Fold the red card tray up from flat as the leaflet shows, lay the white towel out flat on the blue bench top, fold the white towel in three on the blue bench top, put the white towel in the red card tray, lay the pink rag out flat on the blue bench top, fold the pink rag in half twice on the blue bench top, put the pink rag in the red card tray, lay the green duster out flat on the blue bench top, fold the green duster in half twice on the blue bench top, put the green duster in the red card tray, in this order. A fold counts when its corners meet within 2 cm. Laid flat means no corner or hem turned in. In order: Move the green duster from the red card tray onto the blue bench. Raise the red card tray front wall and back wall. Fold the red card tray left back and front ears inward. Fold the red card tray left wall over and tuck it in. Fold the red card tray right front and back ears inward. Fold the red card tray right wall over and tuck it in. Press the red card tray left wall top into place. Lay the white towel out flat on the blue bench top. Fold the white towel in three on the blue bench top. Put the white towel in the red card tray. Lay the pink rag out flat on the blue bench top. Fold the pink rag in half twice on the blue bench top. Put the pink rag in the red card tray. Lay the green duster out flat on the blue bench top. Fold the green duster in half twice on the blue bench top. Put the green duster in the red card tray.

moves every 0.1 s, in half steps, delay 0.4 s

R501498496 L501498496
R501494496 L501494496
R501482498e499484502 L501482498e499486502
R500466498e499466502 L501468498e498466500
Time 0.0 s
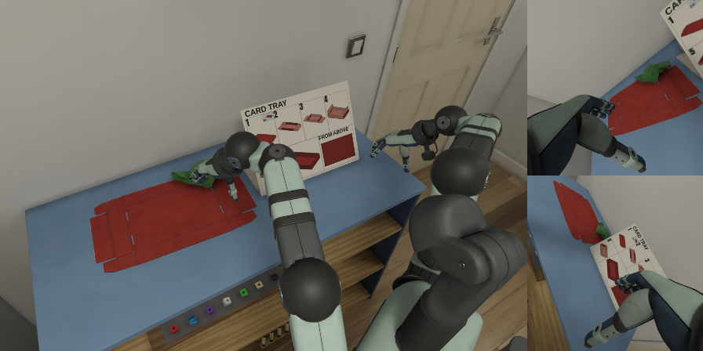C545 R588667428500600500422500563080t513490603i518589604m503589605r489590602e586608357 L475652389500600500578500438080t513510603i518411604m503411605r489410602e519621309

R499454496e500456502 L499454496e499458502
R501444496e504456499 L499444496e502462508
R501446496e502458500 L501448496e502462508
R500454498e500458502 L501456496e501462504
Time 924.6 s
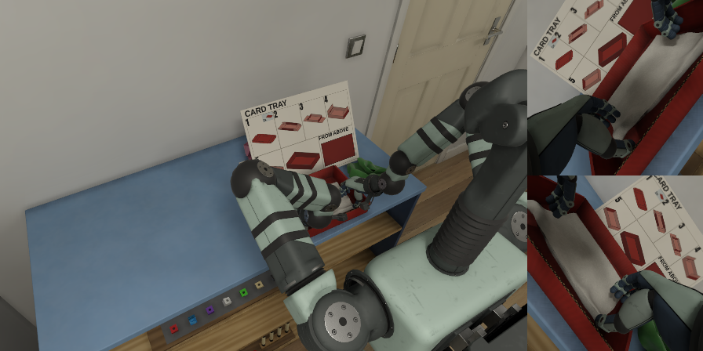C545 R570717438495600506443493582041t513512605i517567605m503567605r489567602e628614424 L529717416497600507536507407042t513488604i518433605m503433605r489433602e496627369

R498454507t500497500i500503500m500503500r500503500 L491454504t500503500i500498500m500497500r500497500
R501454506t500499500i500501500m500502500r500501500 L493454504t500501500m500499500r500499500
R502454508t500497500i500503500m500503500r500503500 L493454504t500503500i500497500m500497500r500497500
R498456509 L493456504e486484479
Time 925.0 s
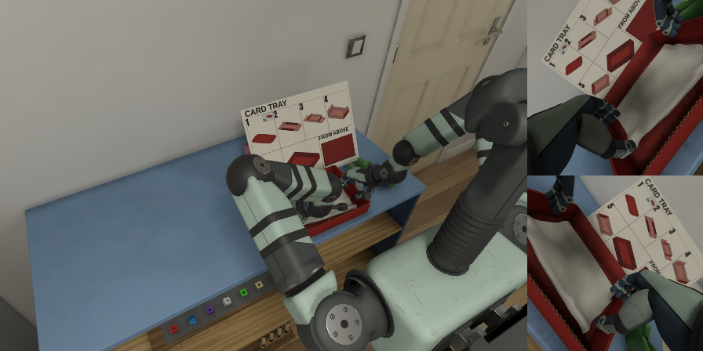C545 R570708441496600506443493582045t512510605i517568605m503568605r489569602e632608420 L527707417497600506536507407046t512490604i518431605m503431605r489431602e494620365

R497472505 L494472500
hold
R500498498 L500498498
hold
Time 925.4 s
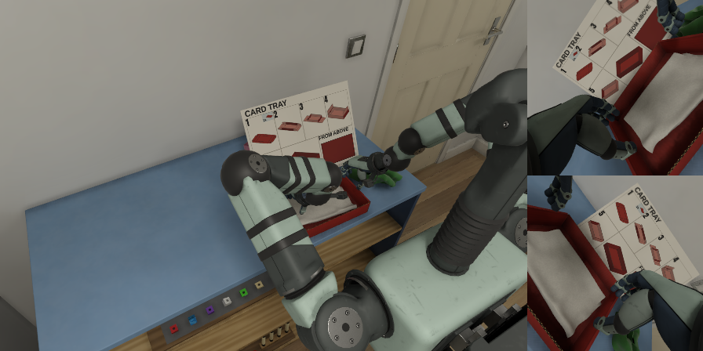C545 R570698443496600506443493582051t512508605i517571605m503571605r489572602e636602415 L526698418497600506536507407051t512492604i518429605m503429605r489428602e492614360

hold
hold
R495504505500486502500 L492506502502514500500
R492510517503474503500 L482512509504526499500
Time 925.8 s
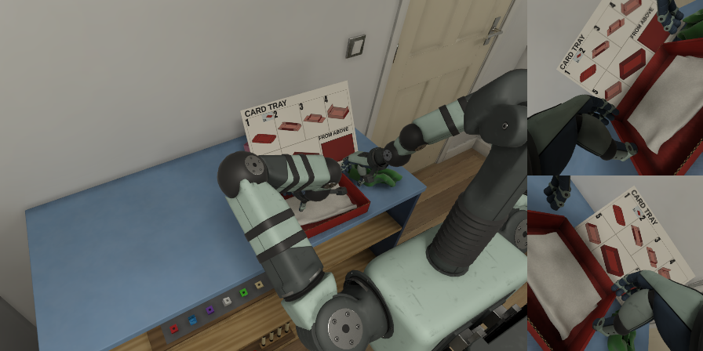C545 R570697443496600505443493582052t512507605i517572605m503572605r489572602e637602414 L525697418497600506536507407052t512493604i518428605m503428605r489428602e492614360

R491514523503470503500 L477514514506530499500
R489510523503468503500 L477512514506532499500
R491510521503468505500 L478512512504532499500
R492512518503468505500 L480510511506532499500
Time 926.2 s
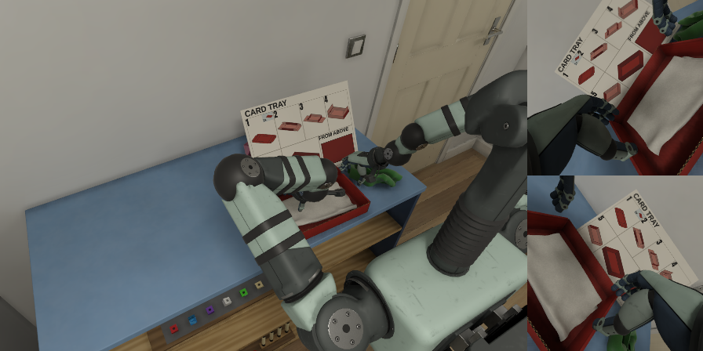C545 R569698445494600506435492576052t512507605i517572605m503572605r489572602e641605416 L524698419498600508527508404052t512493604i518428605m503428605r489428602e487616357

R492512518503468505500 L478512512506532499500
R492512518501468506500 L474514513506532499500
R492512518501470504500 L475514515506532499500
R492512518503470503500 L474514513504532501500
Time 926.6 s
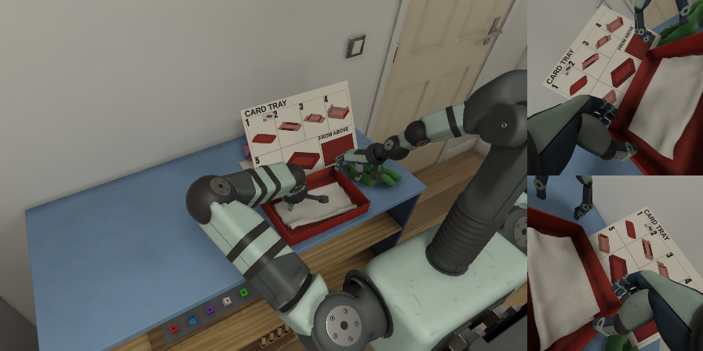C545 R567701450489599506419488558052t512507605i517572605m503572605r489572602e647613419 L519701423501599511504511401052t512493604i518428605m503428605r489428602e476623349

R490510519503468505500 L476512512504530501500
R490510519501468506500 L478512512506530499500
R490510519501470504500 L479510514506532499500
R492512518503470503500 L478510512506532499500
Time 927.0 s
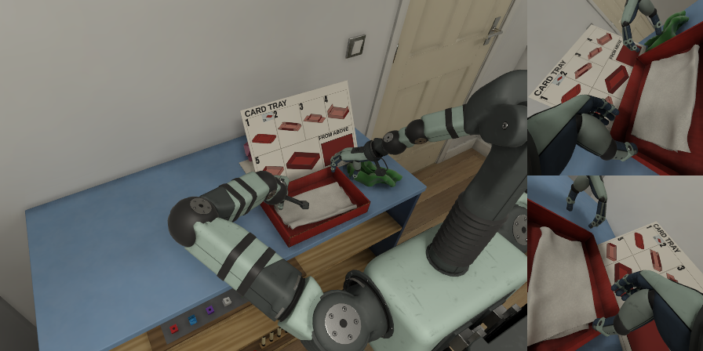C545 R565704455485599504408485537052t512507605i517572605m503572605r489572602e648619422 L514704427504599514480515403052t512493604i518428605m503428605r489428602e469630343

R491514521503468505500 L476512512506532499500e495526505
R491512521503472505500e476532518 L478512512504528501500
R495508512500484502500 L487508505502516501500
R500502500500494500500 L498502499502506500500
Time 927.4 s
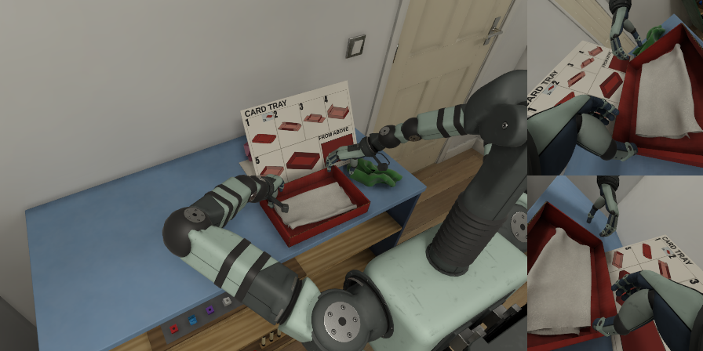C545 R563706460481598502403481513052t512507605i517572605m503572605r489572602e645623425 L509707430509598517457519411052t512493604i518428605m503428605r489428602e467634342

hold
hold
hold
hold
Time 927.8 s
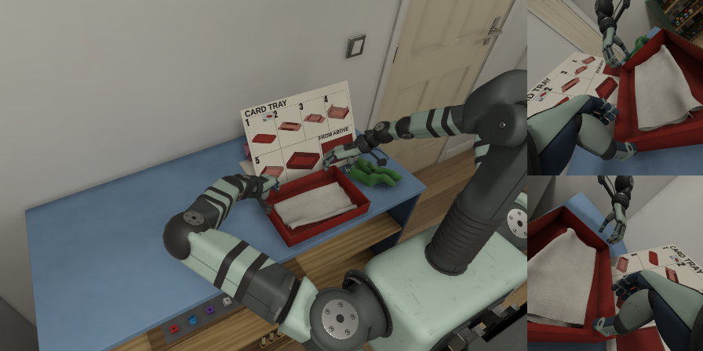C545 R561709463479598500402479499052t512507605i517572605m503572605r489572602e641627427 L506709432511598517445521419052t512493604i518428605m503428605r489428602e467637343

R500500500 L500500500
R500500500 L500500502498500500500
L502500500
hold
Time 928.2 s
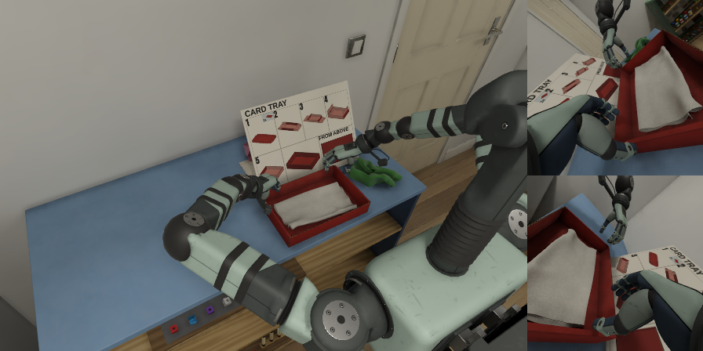C545 R561708462479598500402479499052t512507605i517572605m503572605r489572602e641627427 L506709432511598518446521419052t512493604i518428605m503428605r489428602e467637343

hold
hold
R512500483499500496500
R523502467500500492500
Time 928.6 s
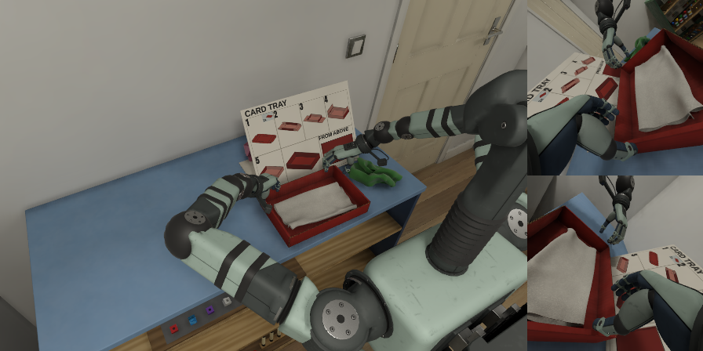C545 R561709463479598500402479499052t512507605i517572605m503572605r489572602e641627427 L506709432511598517446520419052t512493604i518428605m503428605r489428602e467637343

R527502460502500491500
R527502460500500492500
R530504462500500492500
R528504464500500492500
R517502477500500494500
